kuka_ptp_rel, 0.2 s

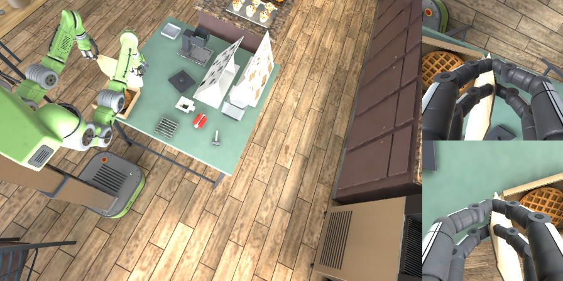R joints -13 23 59 34 118 151 -40, 607 -79 986, 4 2 -100, -98 17 -3, 0, tips 18 -5 145, 18 5 145, -18 6 145, -18 -6 146. L joints 2 6 81 29 118 151 -41, 571 213 986, 4 0 -100, 92 39 4, 0, tips 18 4 145, 18 -5 145, -18 -5 145, -18 7 146. Torso joints 691. Base. Camera -22 -723 2064, 38 7 -92, 43 -89 11

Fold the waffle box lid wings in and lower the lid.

R: PTP_REL {A1 -0.18, A2 -2.22, A3 0.99, A4 2.46, A5 -1.41, A6 1.54, A7 4.72}
L: PTP_REL {A1 0.08, A2 -1.91, A3 0.34, A4 2.68, A5 -0.78, A6 1.41, A7 4.86}
